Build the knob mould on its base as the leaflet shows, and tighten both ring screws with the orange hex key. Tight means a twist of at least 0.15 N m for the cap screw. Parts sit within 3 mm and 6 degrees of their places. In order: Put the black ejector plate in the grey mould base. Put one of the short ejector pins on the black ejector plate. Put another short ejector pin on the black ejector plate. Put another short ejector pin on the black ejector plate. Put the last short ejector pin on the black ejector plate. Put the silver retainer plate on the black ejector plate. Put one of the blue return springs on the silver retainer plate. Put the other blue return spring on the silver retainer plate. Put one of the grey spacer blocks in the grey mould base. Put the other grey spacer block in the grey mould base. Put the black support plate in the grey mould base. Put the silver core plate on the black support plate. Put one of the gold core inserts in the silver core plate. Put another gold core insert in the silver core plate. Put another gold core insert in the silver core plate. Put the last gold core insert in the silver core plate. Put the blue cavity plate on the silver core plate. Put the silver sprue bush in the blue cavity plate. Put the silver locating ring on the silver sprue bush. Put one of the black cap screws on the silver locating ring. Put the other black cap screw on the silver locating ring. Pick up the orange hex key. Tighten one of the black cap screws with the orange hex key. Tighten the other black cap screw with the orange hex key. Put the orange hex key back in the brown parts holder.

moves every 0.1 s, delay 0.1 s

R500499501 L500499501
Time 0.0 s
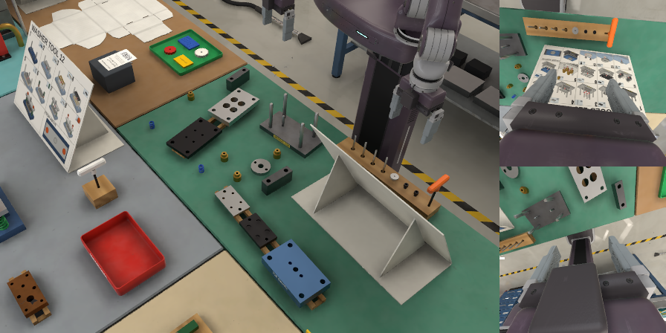C547 R523707581500600500446500584094e549593613 L598703470500600500554500416094e610598519

L500495502
L500489502500500500484
R501500502 L500486502
L501486501
L501490501
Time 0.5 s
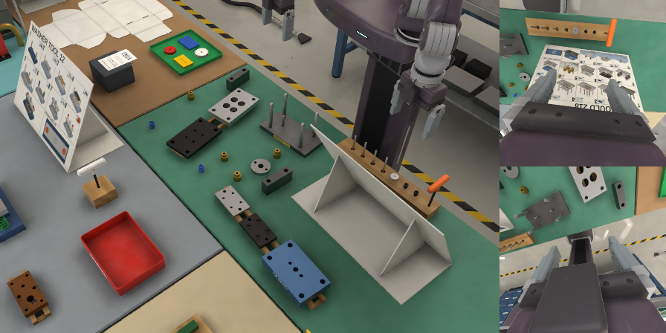C547 R523707581500600500446500584094e549593612 L598699470500600500554500416092e611597521

L501495501
hold
hold
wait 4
L500498502
L500498503
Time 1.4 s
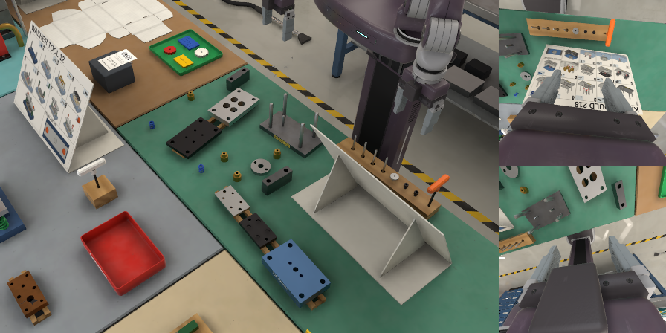C547 R523707581500600500446500584094e549593612 L598697470500600500554500416078e611596522

hold
hold
hold
B505500496
B517499485
B532498472
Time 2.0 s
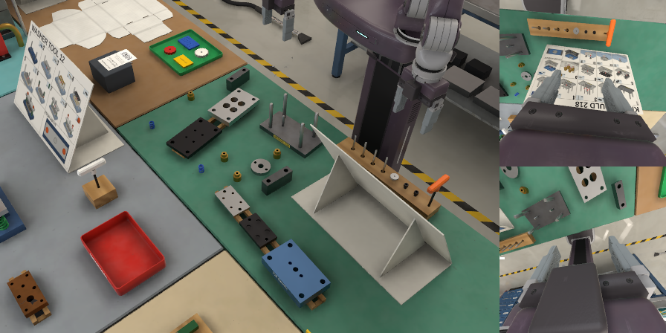C547 R523706581500600500446500584094e548593612 L597697470500600500554500416078e610596522

B542497463
B544497461
B539497466
B526498477
hold
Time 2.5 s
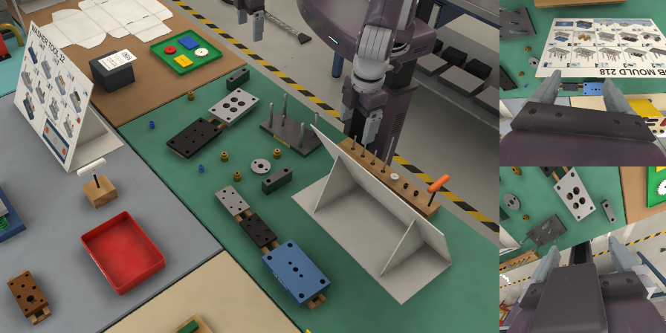C547 R500707581501600500457500590094e532593610 L561697462501600501543500410078e582596513

hold
hold
hold
hold
hold
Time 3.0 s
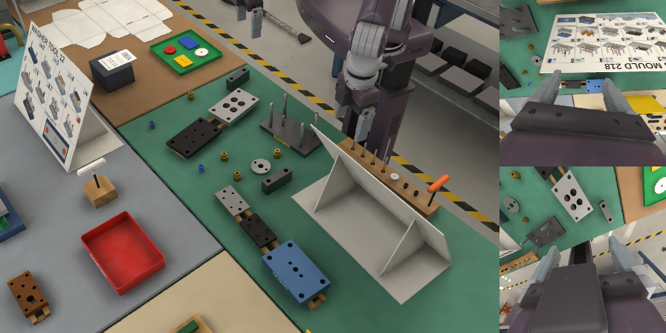C547 R501706583500600500458500591094e530593610 L560696463500600500542500409078e579596513

hold
hold
hold
hold
hold
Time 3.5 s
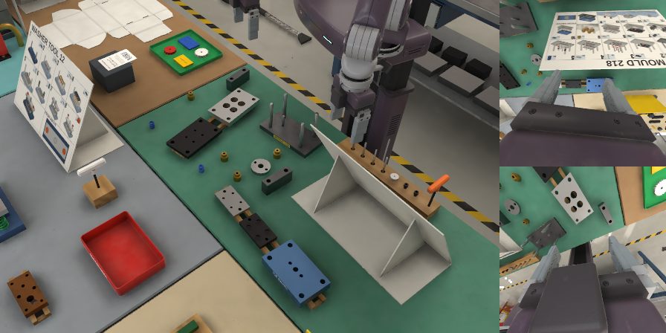C547 R500706583500600500458500591094e530593610 L558697463500600500542500409078e579596513

hold
hold
hold
hold
hold
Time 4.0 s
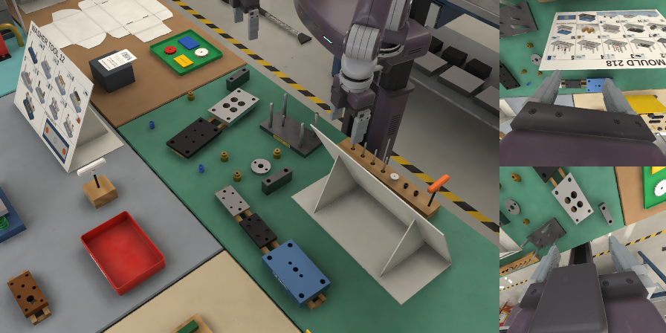C547 R499707582500600500458500591094e530593610 L558697462500600500542500409078e579596512

hold
R501499502
hold
hold
R500499502
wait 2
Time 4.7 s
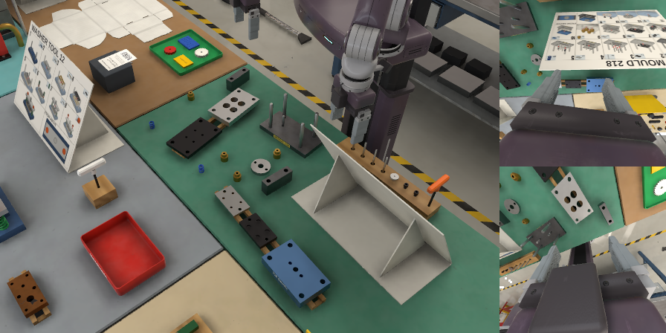C547 R499706583500600500458500591094e530593611 L558697462500600500542500409078e579596512

L493506499500506500500
L484514495500514500500
L474522492500522500500
L467528489499527500500
L465531489499530501500
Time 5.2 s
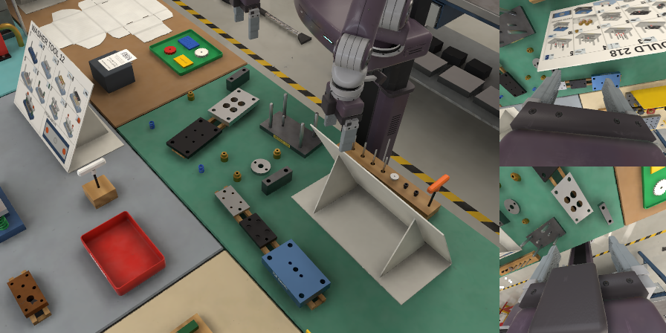C547 R500706583500600500458500591094e530593611 L552702460501600501524501403078e574600507

L465532490500531501500
L464532489499531501500
L463532488499530501500
L462533487499530501500
L461534487499530501500
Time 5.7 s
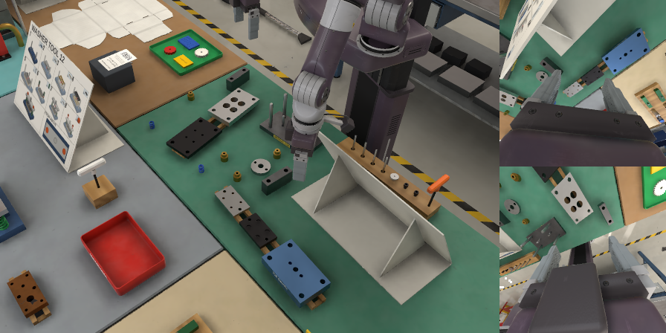C547 R499706583500600500458500591094e530593611 L532720453501600501468501405078e559615495

L463534488499529501500
L466535489499527501500
L473539492499523501500
L479542494499518502500
L487546496499512502500
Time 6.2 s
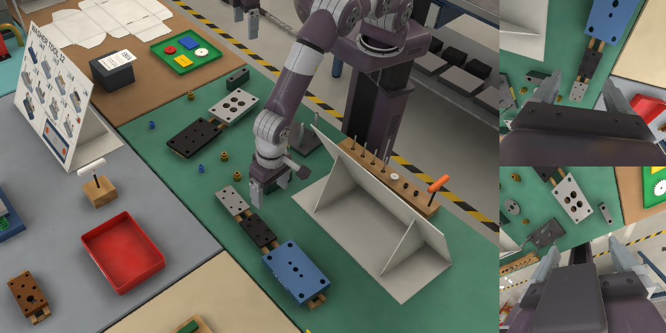C547 R499706583500600500458500591094e530593611 L512743446501600501423502436078e545643487

L492547498499506501500
L496540498499502501500
L499530498499501501500
L501519499
L501511501
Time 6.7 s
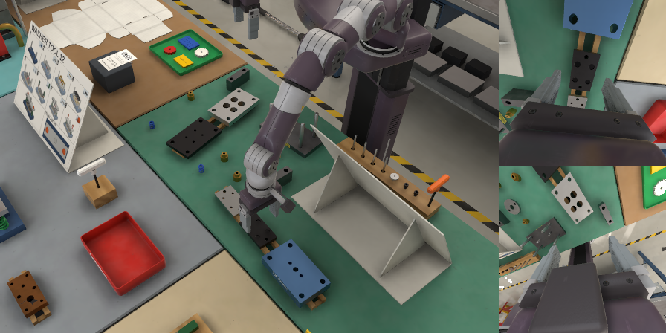C547 R499706583500600500458500591094e530593611 L509763444501600501418501443078e542660484

L501505501
L501502500
hold
hold
hold
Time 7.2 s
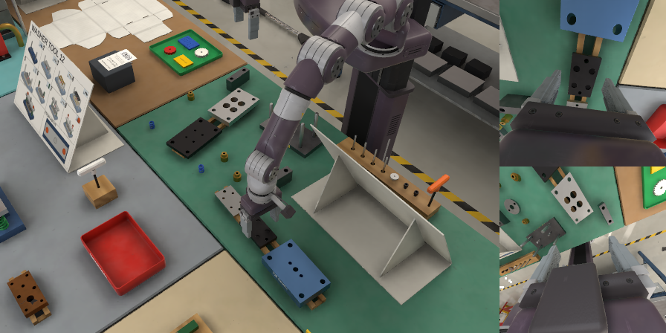C547 R499706583500600500458500591094e530593611 L509767444500600500418500443078e542663484

hold
L500508501
L500516500
L500517500
L500512501
L501507502
